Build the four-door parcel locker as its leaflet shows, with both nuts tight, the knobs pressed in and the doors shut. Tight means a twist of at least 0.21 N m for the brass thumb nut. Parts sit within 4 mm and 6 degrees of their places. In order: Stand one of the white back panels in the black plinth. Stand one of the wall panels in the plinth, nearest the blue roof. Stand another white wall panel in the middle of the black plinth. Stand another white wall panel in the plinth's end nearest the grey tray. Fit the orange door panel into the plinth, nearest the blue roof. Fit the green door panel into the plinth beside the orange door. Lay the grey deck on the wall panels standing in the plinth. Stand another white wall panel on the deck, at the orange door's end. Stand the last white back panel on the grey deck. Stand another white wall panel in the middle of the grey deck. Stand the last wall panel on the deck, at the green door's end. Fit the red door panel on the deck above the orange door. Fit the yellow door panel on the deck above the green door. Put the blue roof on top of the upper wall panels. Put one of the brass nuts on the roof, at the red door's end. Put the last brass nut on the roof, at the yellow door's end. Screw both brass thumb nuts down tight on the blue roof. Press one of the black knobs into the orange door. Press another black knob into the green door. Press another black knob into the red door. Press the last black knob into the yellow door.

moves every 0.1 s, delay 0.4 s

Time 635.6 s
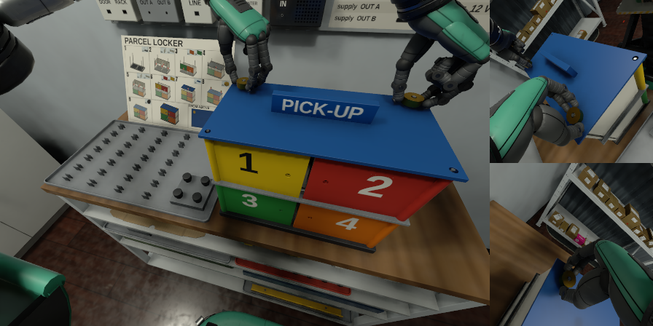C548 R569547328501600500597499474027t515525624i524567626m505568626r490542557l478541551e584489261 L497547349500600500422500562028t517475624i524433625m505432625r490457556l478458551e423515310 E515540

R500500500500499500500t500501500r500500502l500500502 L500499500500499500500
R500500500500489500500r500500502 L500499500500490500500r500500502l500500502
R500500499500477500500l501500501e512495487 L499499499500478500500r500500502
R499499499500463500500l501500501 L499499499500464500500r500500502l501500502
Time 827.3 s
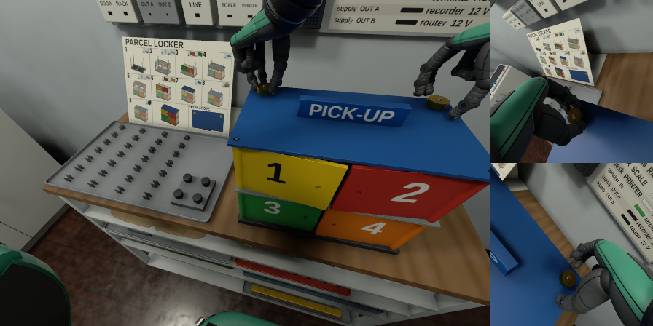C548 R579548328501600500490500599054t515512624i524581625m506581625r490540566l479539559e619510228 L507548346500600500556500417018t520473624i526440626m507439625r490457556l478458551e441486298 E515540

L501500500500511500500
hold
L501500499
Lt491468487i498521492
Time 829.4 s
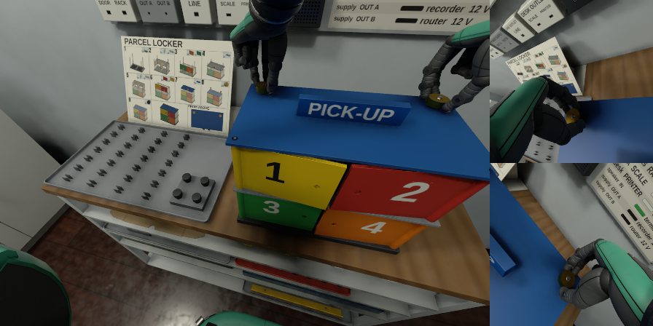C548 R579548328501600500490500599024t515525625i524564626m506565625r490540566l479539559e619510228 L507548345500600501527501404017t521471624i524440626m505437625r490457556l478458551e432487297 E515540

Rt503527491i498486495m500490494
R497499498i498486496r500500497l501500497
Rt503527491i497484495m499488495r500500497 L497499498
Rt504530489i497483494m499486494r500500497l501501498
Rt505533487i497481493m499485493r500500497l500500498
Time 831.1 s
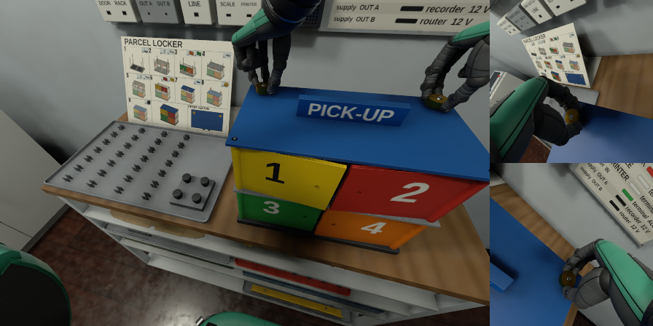C548 R579548328500600501511499599018t510528624i525561625m507562625r490542557l478541552e617507228 L508548346500600501552500415017t514471624i526442625m506435626r490457556l478458551e439486298 E515540

Lt494470487m498518492
Rt515534486
hold
R498498498
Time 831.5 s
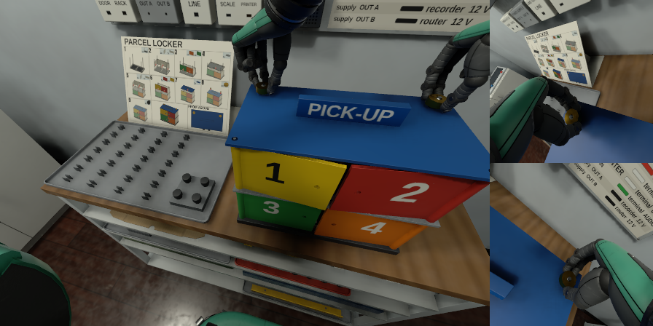C548 R579548328500600500517500599018t509528624i525561625m506562625r490543556l478542551e617506229 L508548346501600501555501416018t513471624i525442625m508435626r490457556l478458551e440486298 E515540

Rt516534485 Lt495470487m498519492
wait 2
Rt517534486i495482493 L498499498500500500500
Lt497470487m500520491
R497498499
hold
Rt519534485
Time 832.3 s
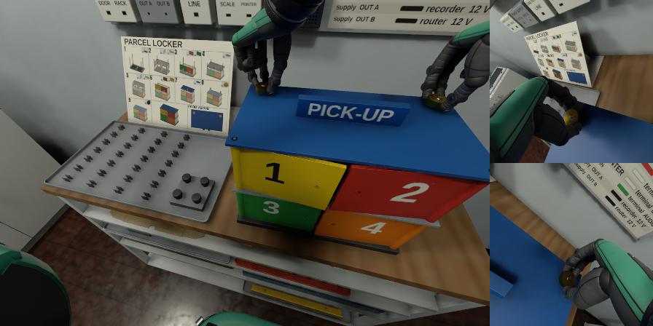C548 R579548328500600500517500599018t510528624i525561625m505562625r490543556l478542551e617506229 L508548346501600501555501416017t513471624i525442625m506435626r490457556l478458551e440486298 E515540

L499499499500500500500t498470488m498519492
hold
R498498499500501500500
Lt499470488m498520491
L499499499500500500500
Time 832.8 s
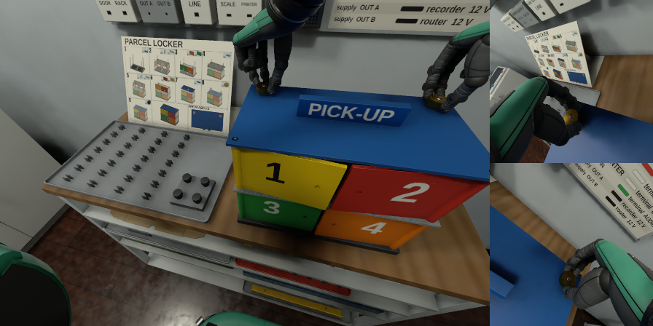C548 R579548328500600500517500599019t510528624i523562625m505562625r490543556l478542551e617506229 L508548346500600501555501417018t513471624i524442625m508434626r490457556l478458551e441486298 E515540

Rt520535484
hold
hold
R498498499500503500500 Lt500473490i498510496m498519492
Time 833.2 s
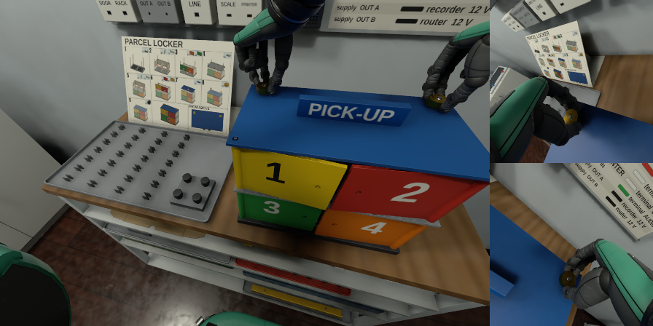C548 R579548328500600500516500599019t510528624i523562625m505562625r490543556l478542551e617506229 L508548346500600501556501417017t513471624i524443625m508434626r490457556l478458551e442486298 E515540

R498498499500505500500 Lt500487496i499505498m499509497
R498498499500506500500 Lt500501500i500499500m501500500
R498498499500507500500 Lm501499500
R498498499500506500500 Lt499501500i499498500m501498500
R497498499500505500500 Lt499502500i499498500m500498500
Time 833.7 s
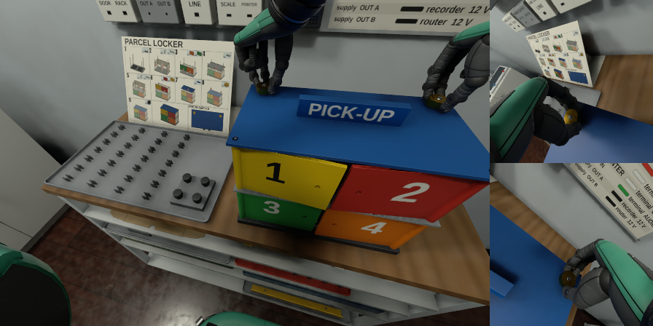C548 R579548328500600500517500599019t511528624i523562626m505562625r490543556l478542551e617506229 L508548346500600501556501417017t513471624i525443625m507434626r490457556l478458551e442486298 E515540

Lt500504500i500496500m500497500
R497497499 Lt501508500i501486500m499492499r500502503l500502504
Lt502512500i500479499m499488498r500501503l500501503
Rt520534485i497479492 Lt502509500i499484500m499492499r500502507l501502506
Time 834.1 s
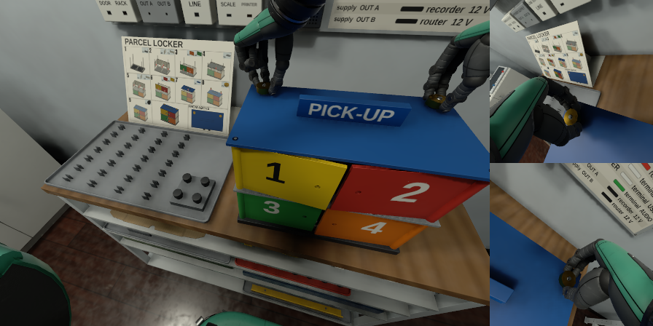C548 R579548328500600500523500597019t510528624i523562626m505562625r490543556l478542551e617506230 L508548346500600501556501417022t513473624i525441625m508432627r490457556l478458551e442486298 E515540

Li499493500r500500504l501500503
Lr500500504l500500503
Ri495478491m501486493 L497499499i500501500m500501500r500500502l500500502
L495500499499501499500r500500502
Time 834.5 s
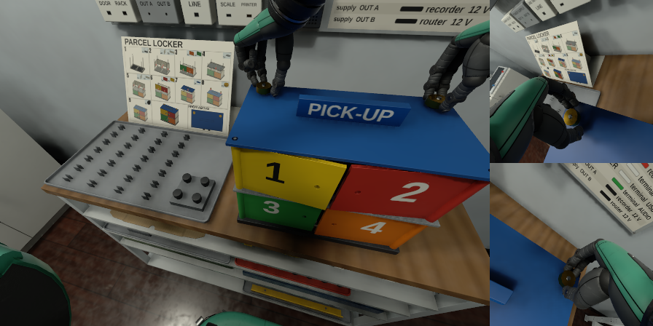C548 R579548328500600500524500597019t511528624i523563626m504562625r490543556l478542551e617506230 L508548346500600501556501417040t514481624i525427625m507424626r490458559l478460553e442486298 E515540

hold
Lr500501501l501500501
L498499499r500501501
hold
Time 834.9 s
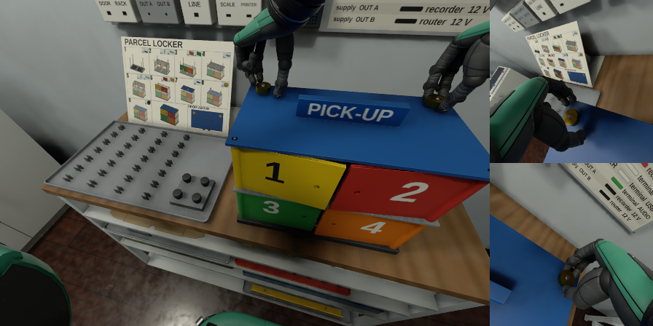C548 R579548328500600500525500597018t512528624i525563626m505560624r490543556l478542551e616506230 L508548346500600501556501417051t515486624i524420625m507420625r490459564l478460557e441486298 E515540

R498499499500500500500 L498499499r500500501l500501501
hold
hold
hold
Rt514531488i496479491m500488494 L497495498
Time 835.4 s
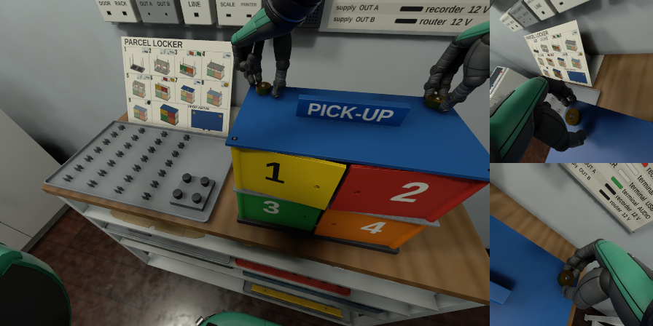C548 R580548328500600500525500597018t512528624i524563626m505560624r490543556l478542551e616506230 L508548346501600500555500416050t515486624i524420625m507421625r490460566l479460559e440487298 E515540

Rt508515496i498490497m500495498 L494489498
Rt500499500i500501500m500501500 L494482498
L496477499
Rt501498500i499502500m500501500 L499475499
R498498500t502498500i499502500m500501500 L499476499
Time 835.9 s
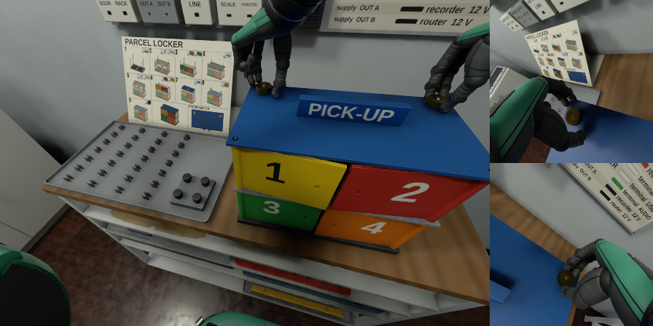C548 R580548328500600500524500597018t513528624i524563626m506560624r490543556l478542551e617506230 L507548345501600500555500416050t515486624i524420625m507421625r490460566l479461560e440486298 E515540

R497494500t501496500i500503500m500503500 L499479499
R495488500500501500500t502492500i499509499m501510500r500498504l501498503 L499482500
R496481500t502489500i500512499m501517499r500499504l501497504 L500490500e503495496
R498477500m501515499r500498507l500499503 L500496500
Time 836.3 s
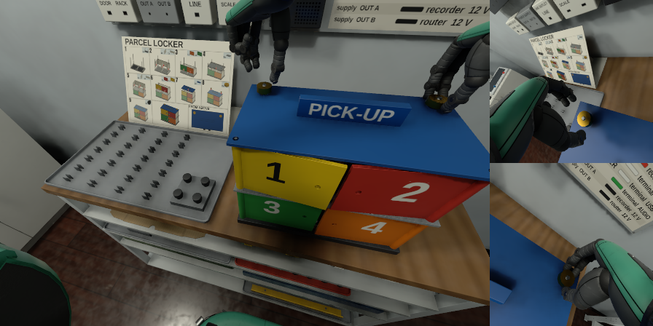C548 R580548328500600500525500597023t511526624i525566626m505562625r490543556l478542551e617506230 L506539345501600500555500416050t515486624i524420625m507421625r490460566l479461560e438485297 E515540

R500475499i500505500m500507500l500499502
R501475499t501499500r500500504l500500502
R500478499m500499501r500500502
R500483499r500500502l500500502
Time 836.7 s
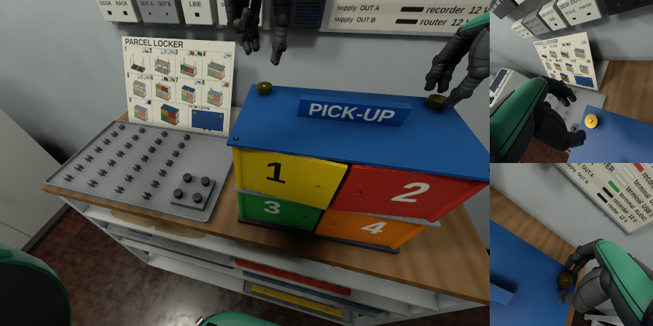C548 R579544328500600500526500597040t514519624i524574626m506573625r490541559l479540553e616504230 L506532345501600500555500416050t515486624i524420625m507421625r490460566l479461560e439483295 E515540

R500490500r500500502
Rl500500502
Rr500500501
hold
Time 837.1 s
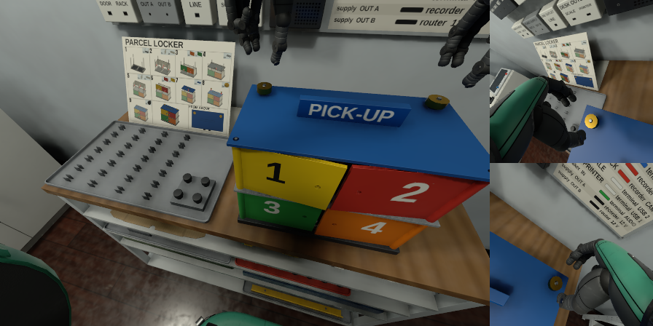C548 R579534328500600500526500597050t515514624i524579626m506580625r490541564l478540556e615502231 L506532345501600500555500416050t515486624i524420625m507421625r490460566l479461560e439483295 E515540

Rl501500501
hold
R501500499
R502501500l500499501 L501500500
L502500500
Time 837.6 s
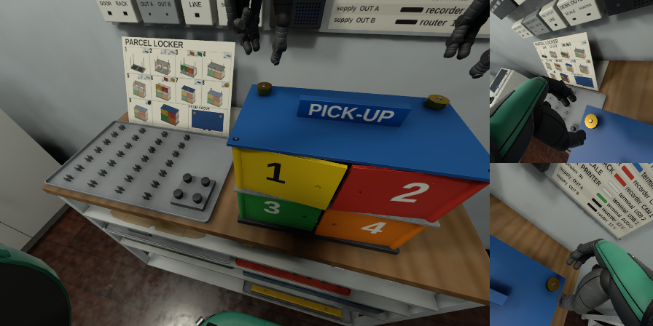C548 R579532328500600500526500597050t515514624i524580626m506580625r490540566l478540559e615501231 L506532345501600500555500416050t515486624i524420625m507421625r490460566l479461560e439483295 E515540

hold
hold
hold
B499500500
B491503501
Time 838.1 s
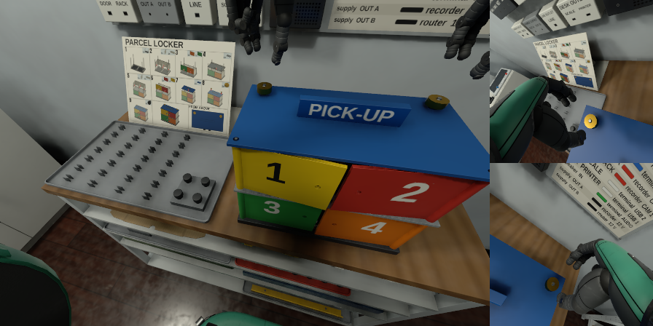C548 R580532328500600500526500597050t515514624i524580626m506580625r490540566l478539560e615501231 L507533345501600500555500416050t515486624i524420625m507421625r490460566l479461560e439483295 E515540

B478507502
B464511503
B452514504
B444517505
B440518505
B442517505
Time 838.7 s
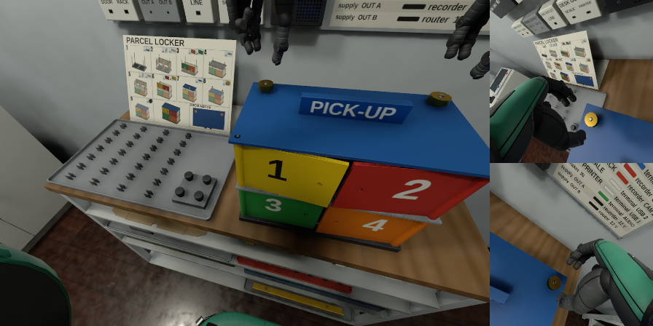C549 R579533328500600499526501597050t515514624i524580626m506580625r490540566l478539560e613501229 L507533345500600500555500416050t515486624i524420625m507421625r490460566l479461560e438482293 E515540

B447516505
B457513504
B470509503
B485504501
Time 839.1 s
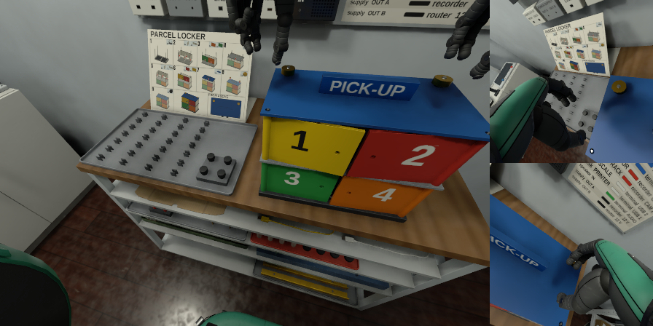C548 R580532328500600500526500597050t515514624i524580626m506580625r490540566l478539560e615501231 L507532345501600500555500416050t515486624i524420625m507421625r490460566l479461560e440483295 E515540

hold
hold
hold
hold
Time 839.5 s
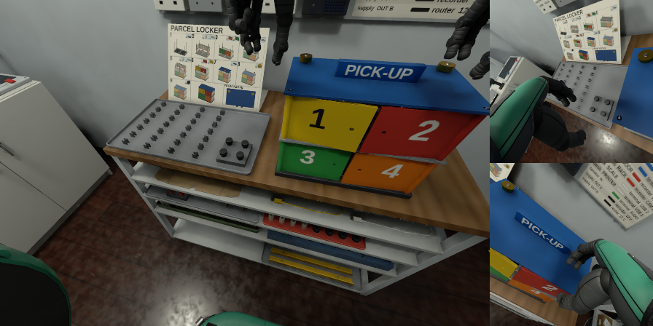C548 R580532328501600501526499597050t515514624i524579626m506580625r490540566l478539560e616502232 L507532345501600501555500416050t515486624i524420625m507421625r490460566l479461560e440483296 E515540

hold
hold
hold
hold
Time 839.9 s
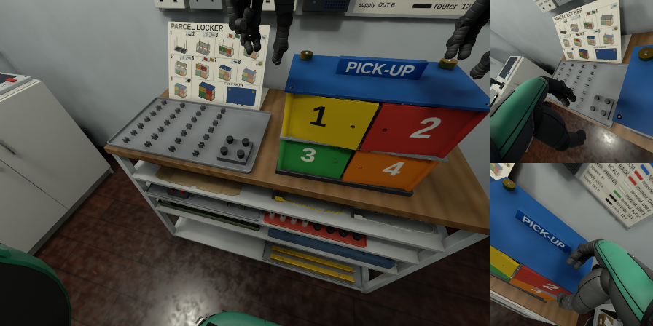C549 R580533328500600500526500597050t515514624i524579626m506580625r490540566l478539560e614501230 L507533345501600500555500416050t515486624i524420625m507421625r490460566l479461560e439483294 E515540

hold
hold
R504501495500497500500t500504500i500495500m500495500 L498503500500503500500t500496500i500504500m500505500
R510503491500493500500t500510500i500490500m500490500 L498508502500507500500t500495500i500505500
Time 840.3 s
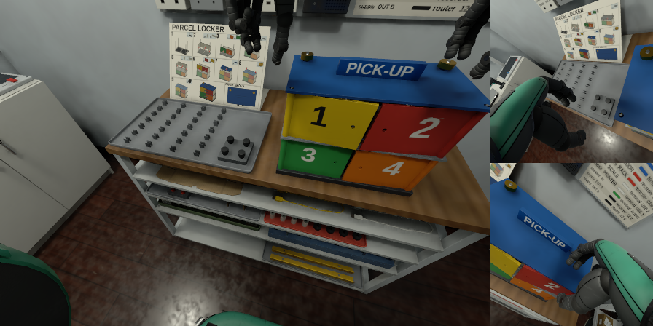C548 R580532328500600500526500597050t515514624i524579626m506580625r490540566l478539560e615501231 L507532345501600500555500416050t515486624i524420625m507421625r490460566l479461560e440483295 E515540

R516506488500489500500t500512500i500488500m500488500 L497513504500511500500i500505500m500505500
R520507487500487500500t500508499i499496499m500497499r500500499l501500499 L497516504500514500500t500496500i500504500
R523509484500484500500t500499500i500498500m500499500r500499500l501500500 L496519504500516500500t500493499i499503500m500504499r500500499l500500499
R524510481500482500500t500502500i500498500m500498500r500500501 L496520504500518500500t500500501i500501500m500501500r500501500l501500500
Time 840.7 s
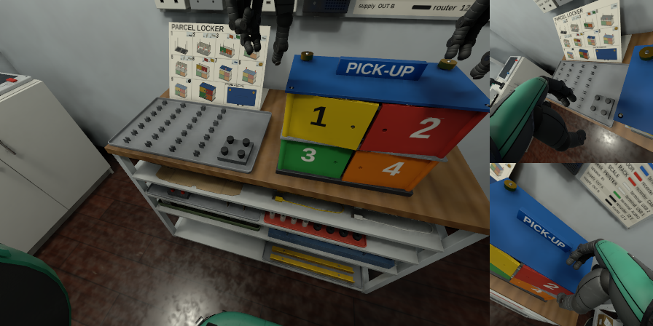C548 R580532327500600500525500597048t515515624i524578626m506579625r490540566l478539560e615502230 L507533345501600500554500416049t515485624i524421625m507422625r490460566l479461560e439483295 E515540

R525511480500481500500t501508499i500494499m500494499r500500499l500500499 L495521505500519500500t500496500i500502500m500503500r500500499
R527511481500482500500t500500501i500498500m500498500r500501500l500501500 L495522505500519500500t500502500i500499500m500499500r500500501e479511502
R527511482500482500500t500502500i500498500m500498500 L495522505500519500500t500501500i500499500m500499500
R527511482499481500500t499498501i500502501m500501501l500500501 L495521505501519499500
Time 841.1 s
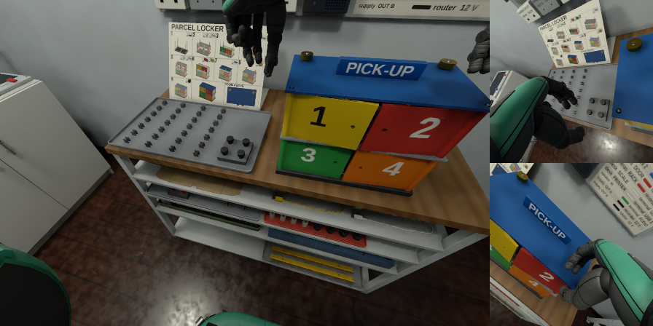C548 R588535322500600500507500600029t515525624i523569625m506570625r490540566l479539559e620510223 L505539347501600500537500407037t515479624i524427625m507427625r490460566l478461560e433486297 E515540

R526511482499481500500 L495522505501519499500
R526511482500481500500 L494523506500519500500
R527511482500481500500 L494523506500519500500
R527511481500481500500 L495523505500519500500e483515501
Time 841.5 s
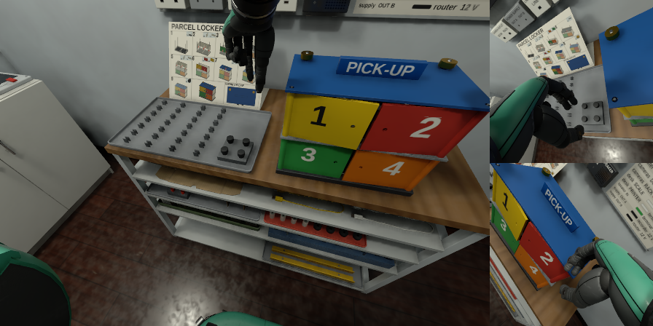C548 R598540314500600501481499598024t515527624i524566625m506566625r490540566l479539559e623519213 L503548349500600500511500401036t515479624i524427625m507428625r490460566l479461560e425491298 E515540

R525510482499483500500 L495523505500519500500e484514500
R523509484500485500500 L496522505500519500500
R519507487500487500500 L495522506500519499500
R515506489499489500500 L495521507500519499500
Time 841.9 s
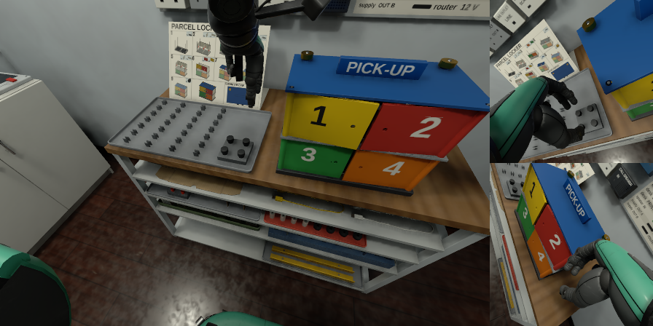C548 R609544307500600501455499589024t515527625i524567626m506567625r490541566l479539560e624525207 L501557351500600500484500401038t515480624i524427625m507427625r490460567l479461560e416498300 E515540

R510504492499492500500 L494522507500519499500
R507503495500494500500 L495522506500519500500
R504501497 L496522505500519500500
L496522505500519500500e496512502
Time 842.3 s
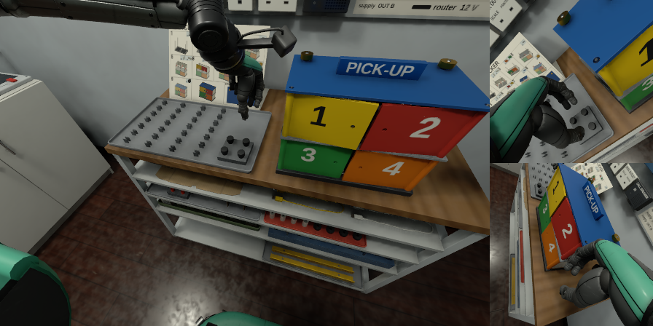C548 R618548300500600501437499578024t515527625i524567626m506567625r490541566l479539560e624527205 L500567354500600500458500409038t515480624i524427625m507427625r490460567l479461560e410504300 E515540

L496524506500519500500
L495525507500519500500
L494528508500519499500
L493529508501519499500
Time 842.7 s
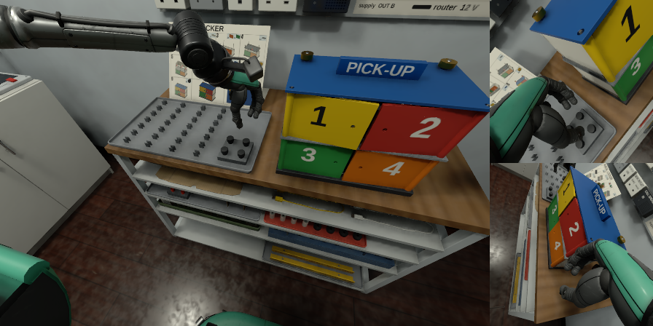C548 R622550298499600501430499572024t515527625i524567626m506567625r490541566l479539560e624528205 L498576356500600500435500424038t515480624i524427625m507427625r490460567l479461560e407511301 E515540

L494528507501519500500
L495525506500519500500
L497522505500518500500
L498518504500516500500
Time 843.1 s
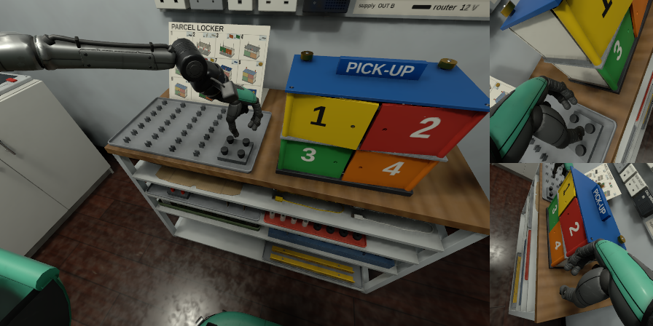C548 R622550297500600501430499572024t515527625i524567626m506567625r490541566l479539560e624528205 L496586359500600499417500444038t515480624i524427625m507427625r490460567l479461560e406518303 E515540

L498513502501514500500
L498510501501511500500e504509503
L498511500500507500500e504504502
L499512500
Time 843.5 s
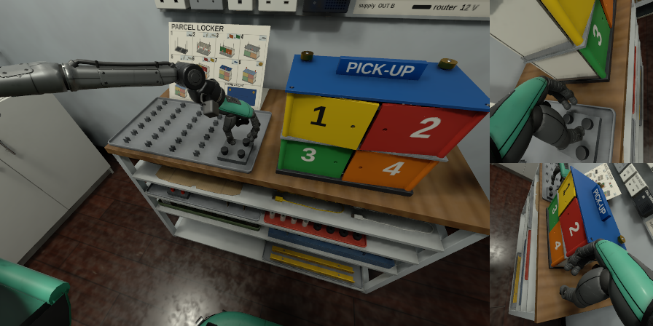C548 R622550297500600501430499572024t515527625i524567626m506567625r490541566l479539560e624528205 L494597362500600499406500467038t515480624i524427625m507427625r490460567l479461560e408527305 E515540

L499508500
hold
L500500500
hold
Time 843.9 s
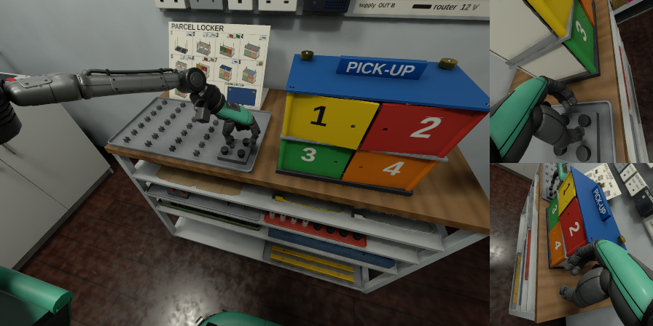C548 R622550297500600501430499572024t515527625i524567626m506567625r490541566l479539560e624528205 L493602362500600500402500483038t515480624i524427625m507427625r490460567l479461560e410531307 E515540

L500501500
L500506500
L499512500
L499514500
L499512500
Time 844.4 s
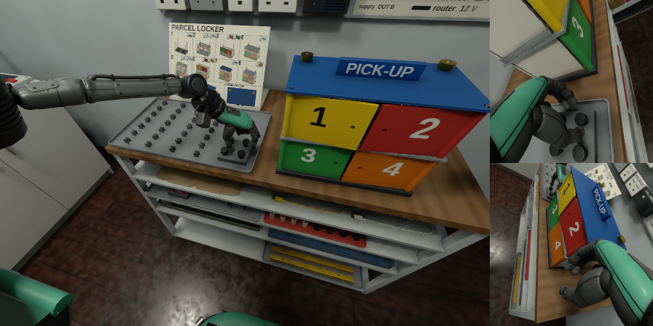C548 R622550298500600501430499572024t515527625i524567626m506567625r490541566l479539560e624528205 L493605363500600500401500483038t515480624i524427625m507427625r490460567l479461560e410532307 E515540

L500507500
hold
hold
hold
